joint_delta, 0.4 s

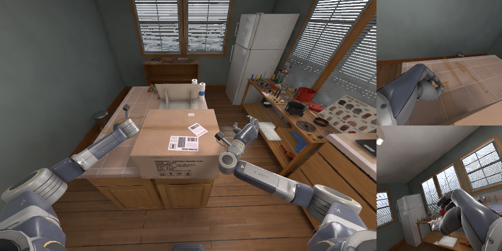R joints 48 56 -103 101 -48 -96 144, 585 -262 1285, 97 -16 -20, 0 -79 61, 45, tips 15 17 124, 21 77 125, 4 77 125, -12 77 122, -28 79 109. L joints 46 67 -85 75 13 -76 144, 674 361 1164, 72 -5 -70, -1 -100 6, 0, tips 19 -44 123, 16 -57 125, 7 -45 63, -10 -43 56, -22 -42 51. Torso joints 803. Base. Head 0 41. Camera 118 -1 1672, 75 0 -66, 0 -100 0

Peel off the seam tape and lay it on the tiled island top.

R499500500500499499500501t500500500i500499500m500500500r500500500l500500500 L456519437496386420509501t505454465i513550462m500500500r500500500l500500500 B500500500 E500500
